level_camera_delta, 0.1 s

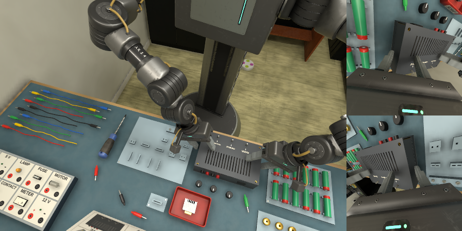R 97 650 275, 44 88 -15, -84 47 28, 55. L 269 652 217, -44 89 14, -84 -46 28, 55. Base. Camera 719, -1 85 53, 100 2 0

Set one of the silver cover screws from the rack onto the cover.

R500489500 L500488500 B500500500
